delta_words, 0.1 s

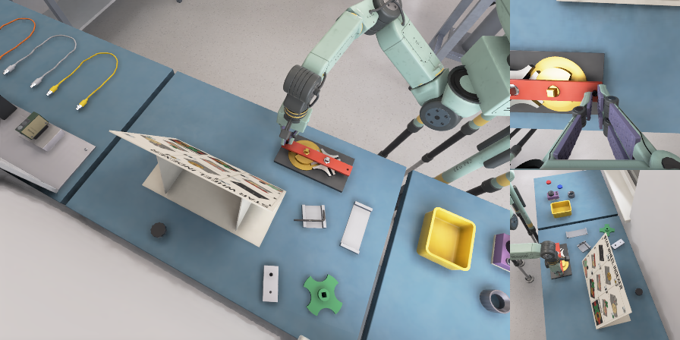R 121 715 427, 0 100 -1, -90 1 43, 8. Base. Camera 776, 2 92 40, 100 -2 0

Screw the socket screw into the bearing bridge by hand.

R right 1 down 1 cw 10 close 2 B500500500
